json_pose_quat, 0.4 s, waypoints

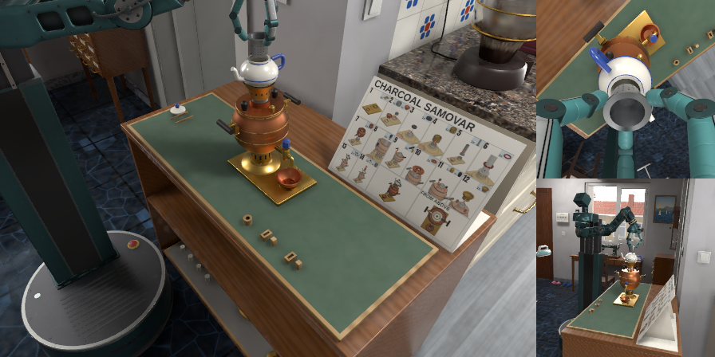R 366 540 417, 1 -3 -100, 33 -94 4, 51, tips 0 -32 152, 30 17 152, -30 17 152. Base. Camera 1082 -24 778, -57 47 -67, 64 77 0
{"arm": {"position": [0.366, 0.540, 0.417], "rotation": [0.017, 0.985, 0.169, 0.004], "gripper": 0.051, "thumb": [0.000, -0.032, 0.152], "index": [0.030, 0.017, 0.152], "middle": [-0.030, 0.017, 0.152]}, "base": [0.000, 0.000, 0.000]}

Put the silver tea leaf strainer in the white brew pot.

{"arm": {"position": [0.366, 0.539, 0.415], "rotation": [0.017, 0.985, 0.169, 0.005], "gripper": 0.036, "thumb": [0.000, -0.025, 0.150], "index": [0.017, 0.013, 0.148], "middle": [-0.017, 0.013, 0.148]}}
